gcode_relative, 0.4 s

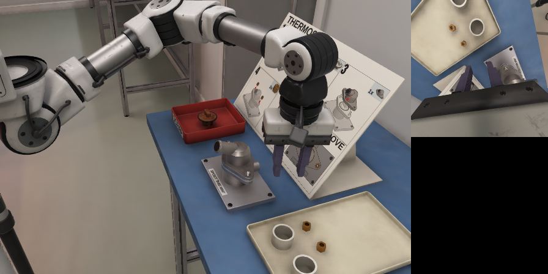R 637 -324 120, 0 0 -100, -85 53 0, 34. Camera 231 -688 568, 42 69 -58, 86 -52 0

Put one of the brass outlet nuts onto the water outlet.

G91 G1 X3.7 Y-19.6 Z-10.9 A0.0 B0.1 C14.2 S29.7
